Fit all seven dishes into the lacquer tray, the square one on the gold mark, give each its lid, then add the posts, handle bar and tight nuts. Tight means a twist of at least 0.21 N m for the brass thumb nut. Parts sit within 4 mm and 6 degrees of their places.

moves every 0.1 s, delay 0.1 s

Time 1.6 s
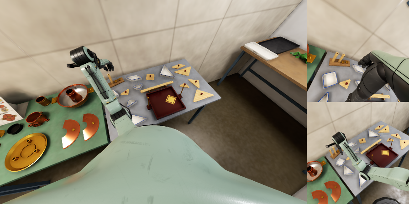C557 R418624383500600500497500600115t519487648i527625649m505626650r484626645e456629306

hold
R500503500500499500500
R499507501500497500500
R497513503500495500500
R495520505500492500500
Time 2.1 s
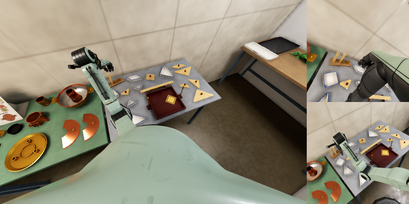C557 R418625384500600500495500600115t519487648i527625649m505626650r484626645e456629306

R493528508500489500500
R490534510500486501500
R490538510500484501500
R491540509501483501500
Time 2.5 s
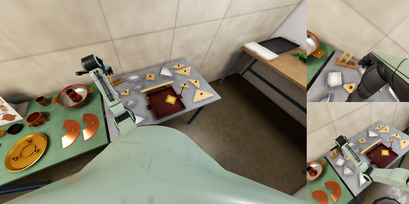C557 R415637387501600499479501598115t519487648i527625649m505626650r484626645e460633304

R490541508501483501500
R488540508501483501500
R487541509500483500500
R487542511500483501500
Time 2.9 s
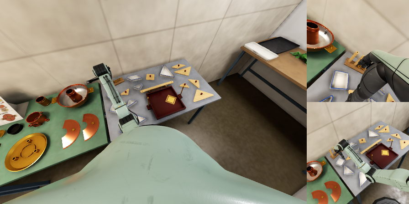C557 R409657392501600500451501587115t519487648i527625649m505626650r484626645e465637302

R488541511501483501500
R489539510501484501500
R490533509501487501500
R491527508501490501500
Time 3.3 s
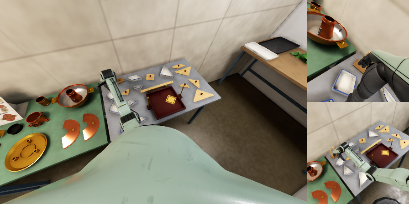C557 R404674397501600499431501573115t519487648i527625649m505626650r484626645e467637304

R493519506501492501500
R496512504501494501500
R499505503
R500502501
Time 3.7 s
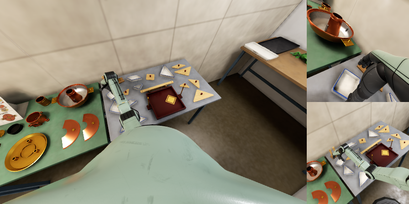C557 R401682399501600500424501565115t519487648i527625649m505626650r484626645e467634307

hold
hold
R500501500
R500505499t500503501i500496501m500496500r500496500
R499511499t500504501i500498501m500499500r500495500
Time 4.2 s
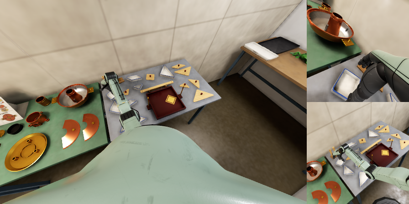C557 R401683399500600500424500565115t519487648i527625649m505626650r484626645e467634307

R499517498500499500500t500516504i500492503m500495501
R499520497t500501500i500498500m500498500r500499500
R499518498t500506501i500496501m500498500
R500514500t500513502i500494501m500497500
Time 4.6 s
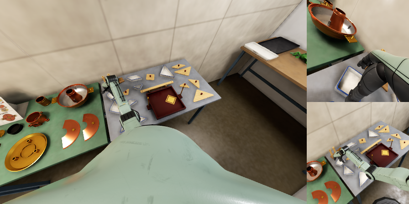C557 R401690398500600500423500564105t519495650i527617652m505621650r484622645e467635306

R500513500t500497499i500505498m500499500
R500514500t500500501i500506499m500498500
R499512500t500499500i500507498r500495500
R499508500t500505501i500502499m500498500r500499500
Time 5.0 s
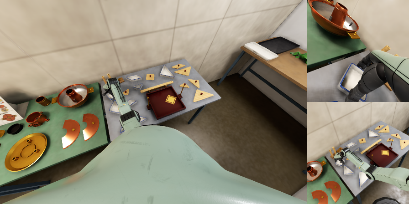C557 R401696398500600500423500564101t519498650i527617652m505619650r484622645e467635306

R500504499t500492498i500504499m500502500r500501500
Rt500489497i500504499
R500500500t500491498
Rt500497499
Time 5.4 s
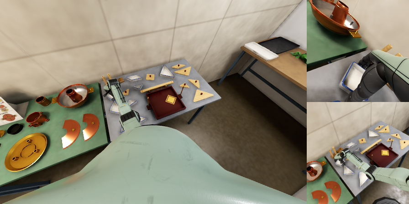C557 R400698398500600500423500564110t519492649i527620650m505621650r484621645e467635305

Rt500503500m500499499r500498500
Rt500506501i500496500m500496500r500495500
Rt500506500m500495500
Rt500505500m500495500r500495500
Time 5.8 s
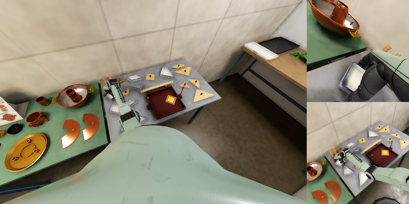C557 R400698398500600500423500564104t519495649i527618650m505618650r484618645e467635306

Ri500497500m500495500r500495500
Rt500504500i500497500m500495500r500495500
Rt500504500i500497500m500495500r500495500
Rt500504500i500497500m500495500r500495500
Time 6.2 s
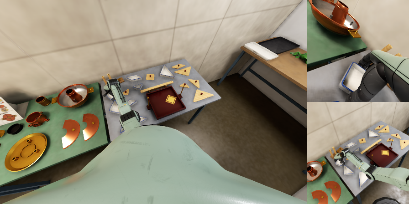C557 R400698398500600500423500564094t520500649i527614650m505612650r484612645e467635306

Rt500504500i500497500m500495500r500495500
Rt500504500i500497500m500495500r500495500
Rt500499500i500497500m500501500r500501500
Ri500497500r500501500
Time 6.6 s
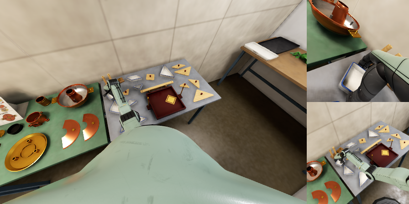C557 R400698398500600500423500564088t520502649i527609650m505609650r484608645e467635306

Ri500497500
Ri500502500
Rt500509501i500498500m500497500r500499500
R500499500t500517501i500493501m500495500r500498500
R500495500t500522500i500489501m500493500r500497500
R500488500i500489500r500496500
R500479501
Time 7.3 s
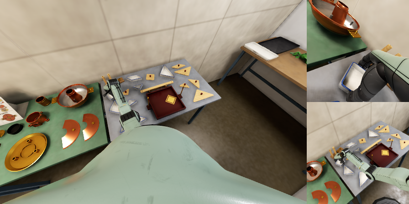C557 R400697398500600500423500564085t520505649i527609651m505609650r484608645e467635305

R501472501
R504464501500501500500
R509460501500502500500
R520466502499506500500
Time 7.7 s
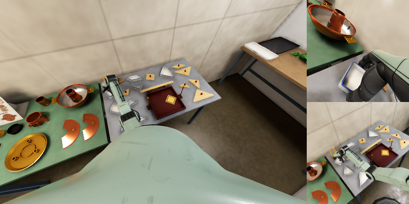C557 R401686398500600501424500565084t520505649i527608650m505608650r484608645e467635305

R532476503499509500500
R544488503499511500500
R551495503499512500500
R551497503500513499500
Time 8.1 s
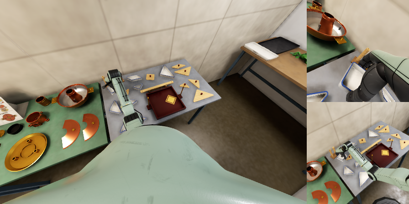C557 R414675400500600500432499574084t520505649i527608650m505608650r484608645e472639304

R549496503500513499500
R548496504499513499500
R549496504499513499500
R548496503500512500500
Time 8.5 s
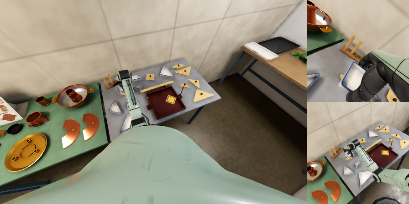C557 R436673401500600500448500585084t520505649i527608650m505608650r484608645e481644300

R548498502500512500500
R548497503500513499500
R548497504499513499500
R549497503499513499500
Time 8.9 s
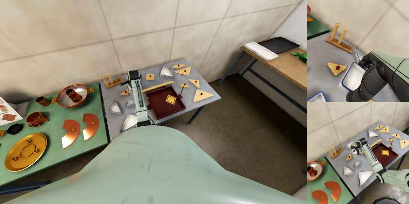C557 R454672401499600500463499593084t520505649i527608650m505608650r484608645e488647297

R549498501500512499500
R549496497500512499500
R549495495500513499500
R548498495500513500500
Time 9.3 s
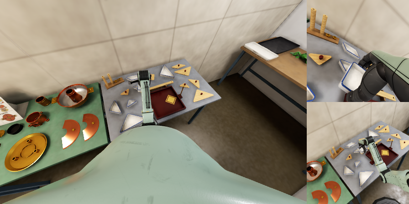C557 R476671402500600500481500598084t520505649i527608650m505608650r484608645e495649295

R547502495500513500500
R549502495500513499500
R551501493500513499500
R550502489499513499500t498519499
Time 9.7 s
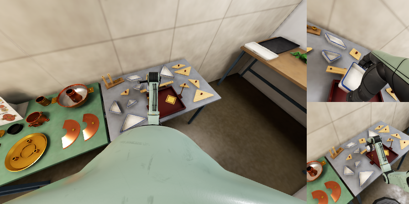C557 R500671399499600500504500600084t520505649i527608650m505608650r484608645e501651291

R548503487499513499500
R547502487500513499500
R547502486500513499500
R544504487500512500500
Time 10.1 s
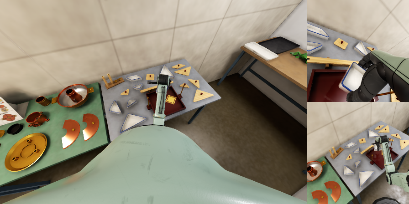C557 R522672394500600500523500597084t519505649i527608650m505608650r484608645e506652288

R540506489500510500500
R528511491500507499500
R516515493
R508515495500501499500
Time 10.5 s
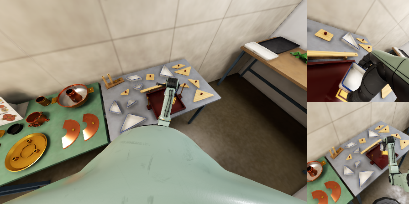C557 R538675388499600500538500593084t519505649i527608650m505608650r484608645e510654284

R504510497t501519500
R501505499
hold
hold
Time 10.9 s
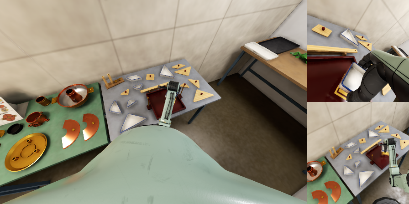C557 R541680387500600500539500592084t519505649i527608650m505608650r484608645e510655281

hold
R501503499
R502507499
R503512498500499500500
R503515498500498500500
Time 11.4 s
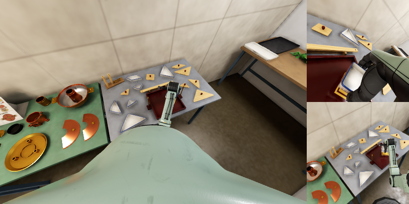C557 R541682387500600500539500592084t520505649i527608650m505608650r484608645e510655281

R503516497
R503514497500499500500
R501511498500499500500
R500507499
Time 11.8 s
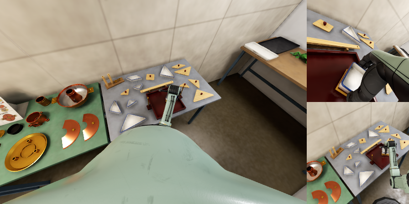C557 R543689386500600500536500593084t520505649i527608650m505608650r484608645e510656278

hold
hold
hold
hold
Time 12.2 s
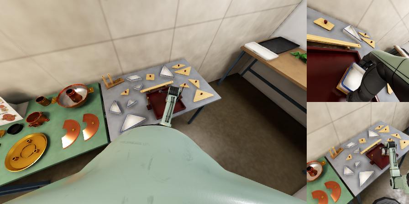C557 R543690386500600500536500593084t520505649i527608650m505608650r484608645e510656277

Rt499509500i500493500m500492500r500507500
Rt501517500i501491500r500509499
Rt501518500r499509499
Rr498509499
Rr498509498
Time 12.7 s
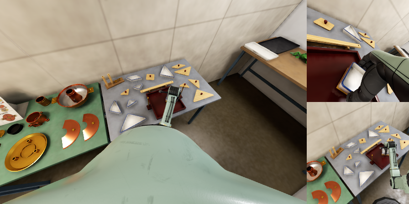C557 R543690386500600500536500593084t520504649i528607650m505607650r483616645e510656277

Rt500518500r499509498
Rr499509498
Rr499509497
Rr499509497
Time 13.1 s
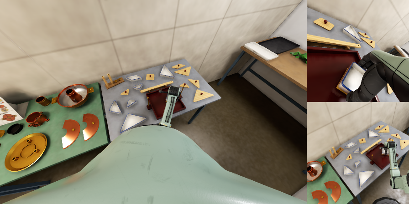C557 R543690386500600500536500593084t520504649i528608650m505607650r481627643e510656277

hold
hold
R500502500500499500500
R501505501
